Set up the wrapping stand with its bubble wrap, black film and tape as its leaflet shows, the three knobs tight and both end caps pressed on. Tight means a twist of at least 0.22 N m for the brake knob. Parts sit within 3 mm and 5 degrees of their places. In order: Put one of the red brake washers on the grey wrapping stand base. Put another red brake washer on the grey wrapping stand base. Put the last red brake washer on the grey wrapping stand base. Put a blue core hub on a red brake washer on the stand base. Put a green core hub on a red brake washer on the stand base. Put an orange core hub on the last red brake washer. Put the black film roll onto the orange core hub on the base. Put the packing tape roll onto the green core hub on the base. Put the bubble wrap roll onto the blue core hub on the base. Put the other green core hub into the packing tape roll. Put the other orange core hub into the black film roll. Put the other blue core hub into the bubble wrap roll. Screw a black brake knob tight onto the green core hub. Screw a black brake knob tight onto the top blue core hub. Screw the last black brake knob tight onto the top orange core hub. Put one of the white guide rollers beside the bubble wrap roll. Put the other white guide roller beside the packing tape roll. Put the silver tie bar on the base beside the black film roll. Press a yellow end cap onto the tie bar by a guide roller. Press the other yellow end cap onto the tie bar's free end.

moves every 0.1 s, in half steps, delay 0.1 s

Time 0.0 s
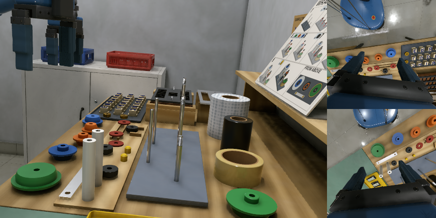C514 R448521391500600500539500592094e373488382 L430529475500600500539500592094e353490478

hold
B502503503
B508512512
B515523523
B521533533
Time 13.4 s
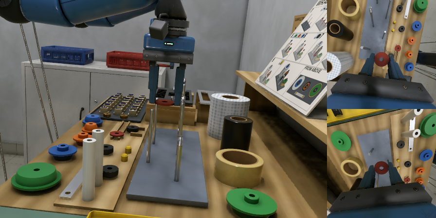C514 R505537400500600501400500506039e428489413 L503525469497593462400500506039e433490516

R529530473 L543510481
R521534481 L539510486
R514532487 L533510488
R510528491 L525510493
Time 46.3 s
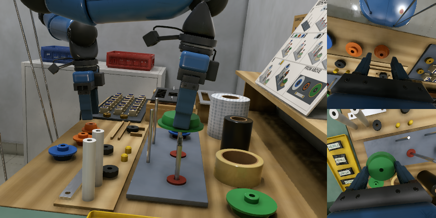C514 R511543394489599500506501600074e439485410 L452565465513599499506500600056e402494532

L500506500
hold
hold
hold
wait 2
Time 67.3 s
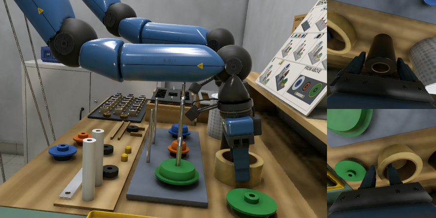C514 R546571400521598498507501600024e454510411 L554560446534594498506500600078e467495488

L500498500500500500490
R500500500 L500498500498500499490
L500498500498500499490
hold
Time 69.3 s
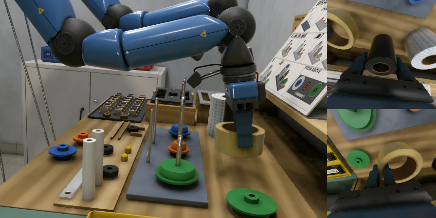C514 R544551400521598498507501600017e455510411 L553535445534594497506501600078e466495488

R482444490 L483428493
R471450486 L478430491
R462460482 L471436487
R456470477 L462448482
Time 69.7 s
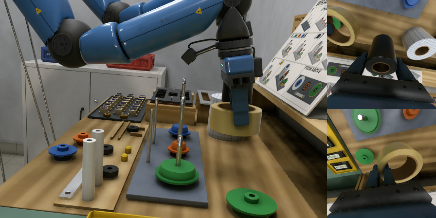C514 R539540397521598498506501600017e453511409 L548520443534594497506501600078e466494486

R452480475 L452460475
R452490475 L443472471
R455498474 L441482470
R459502474 L443492471
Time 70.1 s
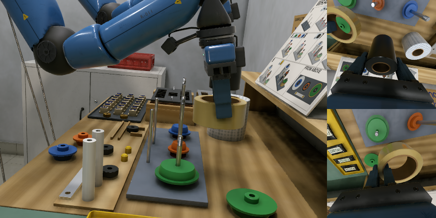C514 R528538391521598498506501600017e446515408 L537514437534594497506501600078e461496482

R463504475 L448498473
R464508478 L454504476
R465510481 L457506477
R470510485 L462506482
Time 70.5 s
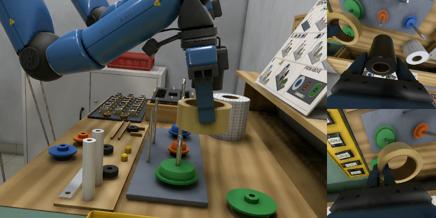C514 R519540385521598498506501600017e440519406 L525515431534594497506501600078e455500480

R472508488 L465506485
R475508493 L467508490
R478506495 L470506494
R480504496 L473506497
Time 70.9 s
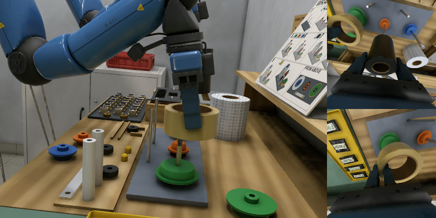C514 R515542384521598498506501600017e435521406 L519517429534594497506501600078e451503480

R483504499 L478504499
R488504502 L485502500
R493500501 L491502501
hold
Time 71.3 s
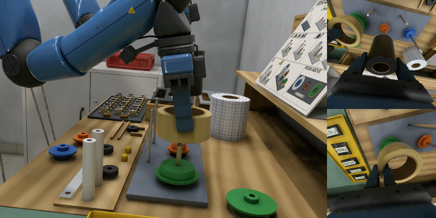C514 R512543383521598498507501600017e433522407 L516518429534594497506501600078e449504480

hold
L498496499
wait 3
R499502502502500501500 L499504502
R499508502 L499512502502500501500
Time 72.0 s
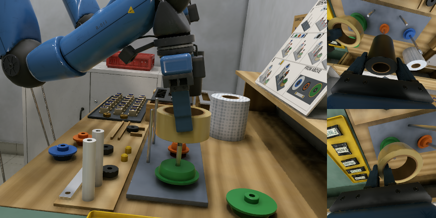C514 R512543384521598498507501600017e433522407 L516518428534594497506501600078e449505480

R500512500 L499524502
R500518500499500502500 L498534499
R497522501 L497540501499500502500
R497524501501500503500 L497544503
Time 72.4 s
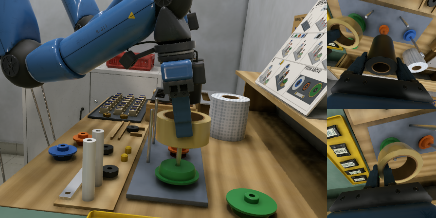C514 R512547384519598498507501600017e432522407 L516525428533594498506500600078e447507482

R498524499501500503500 L497546503501500503500
R498524499501500503500 L497548501
R497524501 L498546499
R497522501 L498542499499502502500
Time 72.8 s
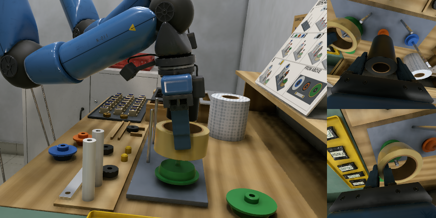C514 R512553383518598498507500600017e431523408 L515536429532595498506500600078e445509484

R497518501499500502500 L497538501
R500516500 L497534501
R500514500 L497528501
R500510500 L498520499
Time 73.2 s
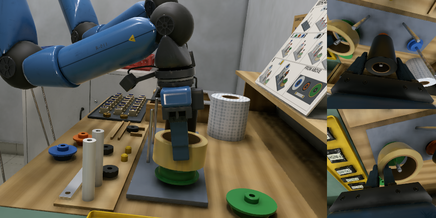C514 R512557383516599498507501600017e430523408 L515545429531595498507500600078e444511486

R500506500 L497512501
R497502501 L497506501
R497500501 L497502501
hold
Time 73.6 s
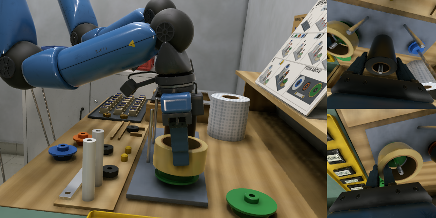C514 R512559383517599498507501600017e429523408 L515548429531595498507500600078e443511486

hold
hold
R499500502 L500500500
R499502502 L500502500
R499506502 L500504500
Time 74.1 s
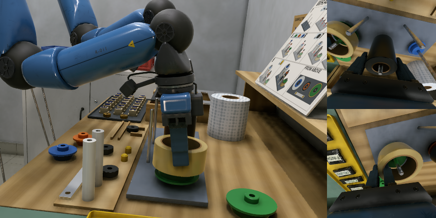C514 R512559383517599498507501600017e429523408 L515548429531595498507500600078e443511486

R500508500 L499506502
R500506500 L499508502
R497504501 L500506500
R497506501 L498504499
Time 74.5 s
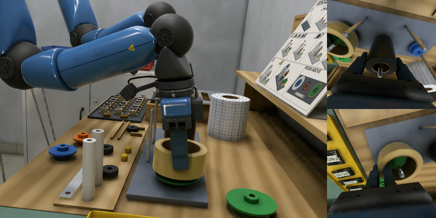C514 R512561383517599498507501600017e429524408 L515550429531595498507500600078e443512487

R500506500 L498502499
R500504500 L498502499
R500502500 L500502500
R500502500 L500502500
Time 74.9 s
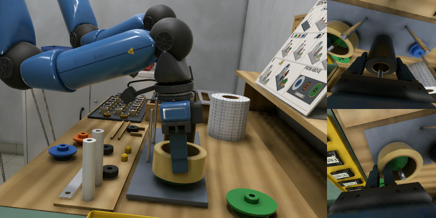C514 R512563383516599498507501600017e429524408 L515552429531595498507500600078e443512487

R500502500 L497502501
R500502500
R500502500500500500500
hold
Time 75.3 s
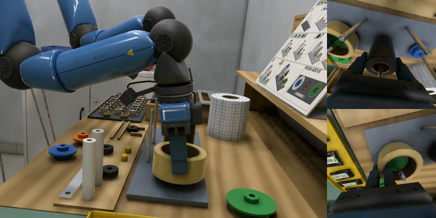C514 R512563383517599499506500600017e429524408 L515552429531595498507500600078e443512487

hold
R500500500500500500515 L500500500500500500516
R500500500500500500513
hold
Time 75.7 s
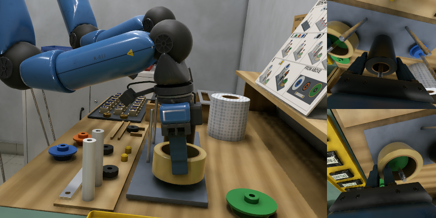C514 R512563383517599499506500600022e429524408 L515552429531595498507500600078e443512487

hold
hold
hold
hold
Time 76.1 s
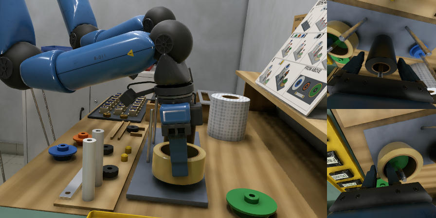C514 R512563383517599499506500600030e429524408 L515552429531595498507500600094e443512487

hold
hold
L500498500
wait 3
R500496500 L500492500
R499490502 L499484502
R500480500 L501472503
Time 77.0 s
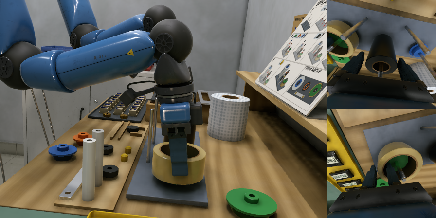C514 R512562384517599499506500600030e429524408 L515550429531595498507500600094e443512487

R500474500 L501462503
R501468498 L506450502
R503462497 L509442504
R508458497 L513436506
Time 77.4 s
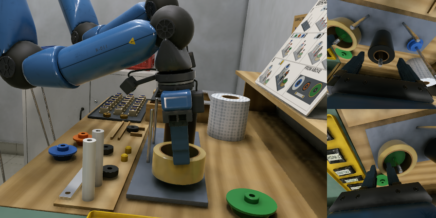C514 R512555383517599499506500600030e431523407 L516540429531595498507500600094e445510485

R512456497 L521436507501498503500
R522458494 L538444514500498504500
R532462492499500502512 L554456521501500507460
R542472490 L565474532501500507460
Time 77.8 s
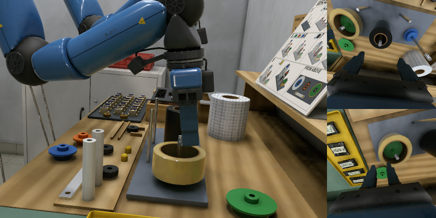C514 R517546382516599499506500600030e438519405 L524528432528596498506500600094e453503483

R549484488 L569488543501500507460
R553494488 L561500555501500509500
R553502488499500502500 L554502562499500508500
R549512488 L548504566499500506469
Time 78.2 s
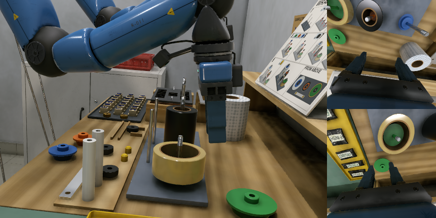C514 R530545379515599498506501600042e448513402 L539527446521598498506500600061e463497487

R545518491500500500500 L542504568501500509500
R542522494500500500500 L537504566502500510500
R537526494 L533504564501500509500
R532532496499500502500 L530510563501500509500
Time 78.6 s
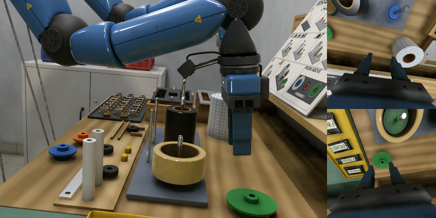C514 R538550377514599498506501600042e455507401 L547528459515599499506500600052e470494493

R527534498 L529512560501500509500
R522530501500500500500 L525518554501500509500
R515530500502500501500 L519522547501500509500
R512528498 L515524537501500509500
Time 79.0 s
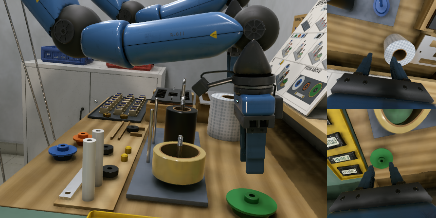C514 R543558377512599499506500600042e460503400 L552532471507600499507500600052e475491499

R507528499499500502500 L512528529501500507500
R504524500 L508530521501498507500
R503520499 L504528515501500507500
R501516498 L502524510500500504500
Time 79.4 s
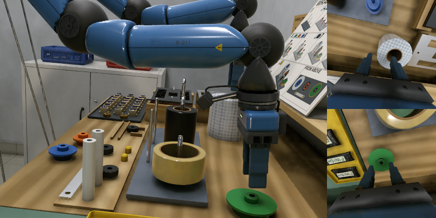C514 R545563377511599499506501600042e462502400 L555539476501600500506500600052e478488501

R498514499500500500500 L500520504
R498510499 L499514502500500500500
R500506500 L499508502
hold
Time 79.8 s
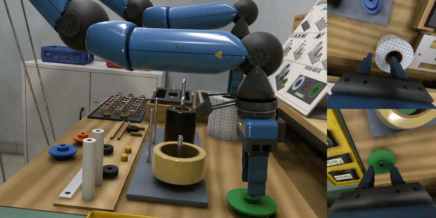C514 R545566377511599499506501600042e462501400 L555542477500600500506500600052e479487502

L500500500
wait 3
R498502499 L500504500
R498506499 L500508500
R499510502 L498514499
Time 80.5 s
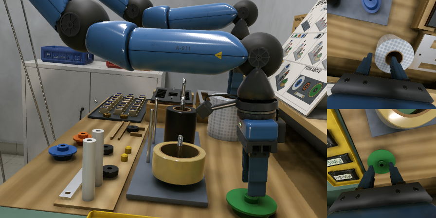C514 R545567377511599499506501600042e462501400 L555544477500600500506500600052e479487502

R501512503 L498518499
R501512503 L498520499
R500512500 L499520497
R500512500 L499518497
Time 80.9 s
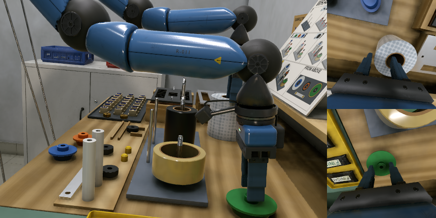C514 R545569377511599499506501600042e462501400 L555547477500600500506500600052e478488501

R500510500500502500500 L500516500
R500506500 L500510500
R500504500 L500506500
L500502500
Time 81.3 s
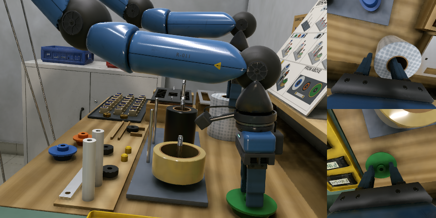C514 R545571377511599499507501600042e463500399 L555551476500600500506500600052e479487501

hold
hold
R498500499502500501460 L500500500500500500460
R500498500502500501460 L500500500500500500460
R500498500500500500460 L500498500500500500460
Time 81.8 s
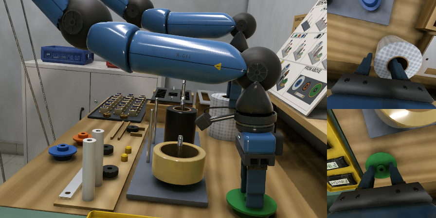C514 R545572377510599499507500600041e463500399 L555551476500600500506500600052e479487501

R499500502500500500466 L497498501500500500460
L497498501500500500490
L500500500500500500490
L500500500500500500490
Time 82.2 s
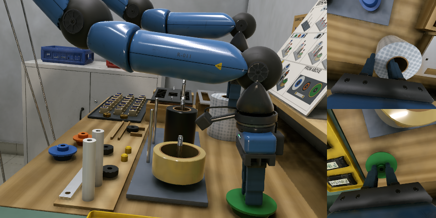C514 R545571377510599499507500600025e463500399 L554551476500600500506500600037e479487501

hold
hold
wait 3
R500496500 L500496500
R500488500e499490502 L500486500e503486499
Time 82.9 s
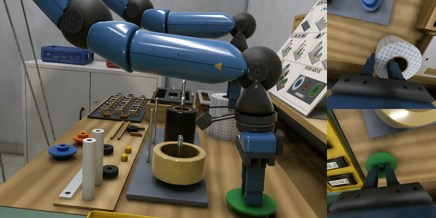C514 R545571377510599499507500600025e463500399 L554551476500600500506500600037e479487501

R500474500e500476500 L500474500e503472499
R498460499e500464500 L500462500e503460499
R498450499e497462501 L497452501e500458500
R497446501e497462501 L497444501e500458500
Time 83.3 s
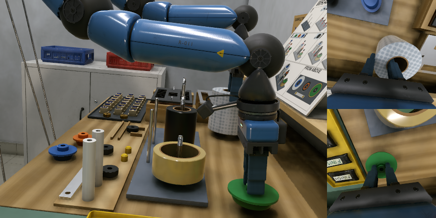C514 R545563377510599499507500600025e463493399 L555543476500600500506500600037e479480501

R499450502e499460502 L498450499e500458500
R500456500e502458501 L500458500e500458500
R501460498e500458500 L500460500e500458500
R500460500e500460500 L499460502e500458500
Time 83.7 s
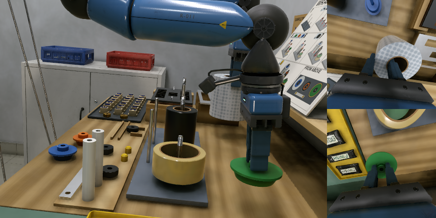C514 R545553377510599499507500600025e463484399 L555533476500600500506500600037e479471501

R500458500e500460500 L497460501e500458500
R499456502e500460500 L497456501e500458500
R500456500e500460500 L498454499e500458500
R500460500e500460500 L500460500e503458499
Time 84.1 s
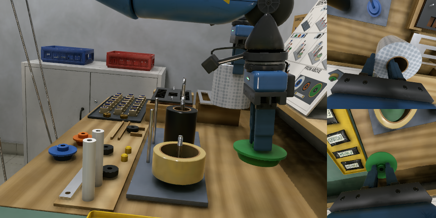C514 R545544377510599499507500600025e463474399 L555523476500600500506500600037e479462501

R498460499e500462500 L500462500e502458501
R500460500e499462502 L500460500e500458500
R500464500e500460500 L497462501e500460500
R497472501e502458501 L497472501e500458500
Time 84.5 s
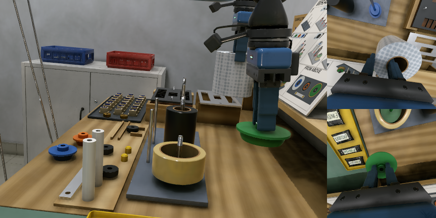C514 R545535377510599499507500600025e463465399 L555515476500600500506500600037e479453501

R497482501 L500484500
L500494500
hold
hold
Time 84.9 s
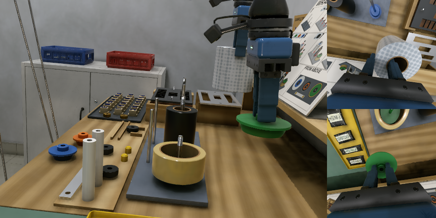C514 R545533377510599499507500600025e463463399 L554513476500600500506500600037e479450501

hold
R500498500
L498494499
L494490498501500498500
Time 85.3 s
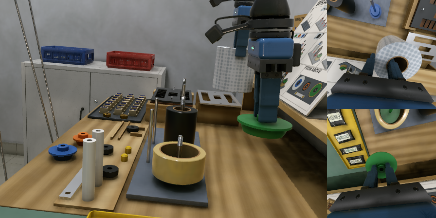C514 R545534377510599499507500600025e463462399 L555513476500600500506500600037e479450501

L493486497500500496500
L492484494
L491478492499500497500
L488474488500500496500
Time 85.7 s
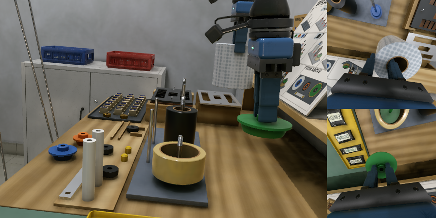C514 R545534377510599499507500600025e463462399 L553509475503600499506500600037e476454501

L485472485
L484468482502500496500
L479468478
L476470474499500497500
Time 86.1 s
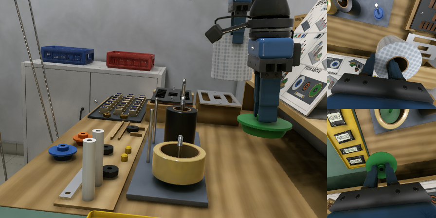C514 R545534377510599499507500600025e463462399 L549503471506600500506500600037e472457500

L471472470500500496500
L464480467500500496500
R497498501 L459484465
R494498504 L457490464501500498500
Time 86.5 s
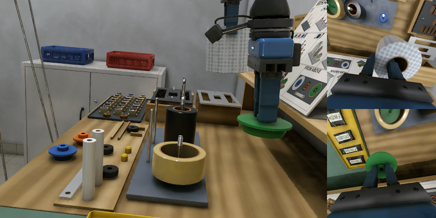C514 R545534377510599499507500600025e463462399 L542498464509600499506500600037e467462497

R489498506 L455494463500500496500
R483496510 L451498468
R477496514 L448500473
R471498516 L446504479
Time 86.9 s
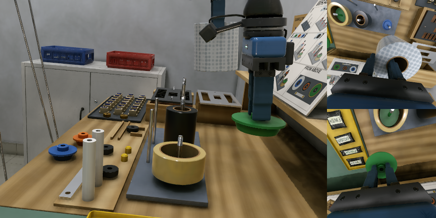C514 R541533379510599499507500600025e459467401 L531497456511599499506500600037e460467494

R469500517 L443510486
R467500521 L444510489
R464500524 L447514492
R463500525 L451524498
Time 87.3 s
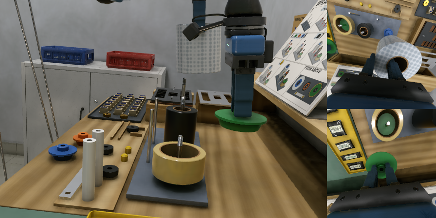C514 R533533384511599499507500600025e451474404 L518501453511599499506500600037e451473495

R463500525 L462534503501500503500
R461500525 L480544502
R462500523 L491548501501500503500
R461502520500498500500 L498550499502500505500
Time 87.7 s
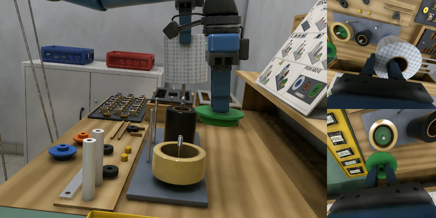C514 R525533389511599499507500600025e442480408 L513510454509600500506499600037e446477497

R462504518 L501548498
R462506516 L503546499501500503500
R467508516 L500544500501500503500
R470510513 L503540499501500503500
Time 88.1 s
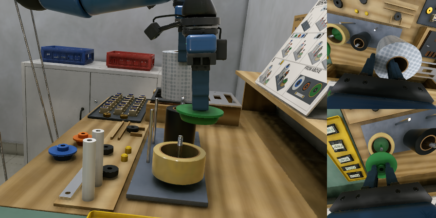C514 R517535393511599499506500600025e434484410 L514522453505600501506498600037e446477498

R475514509 L503536499501500503500
R479518504 L505532498501500503500
R485518500 L505532498502500505500
R489516500 L503530499
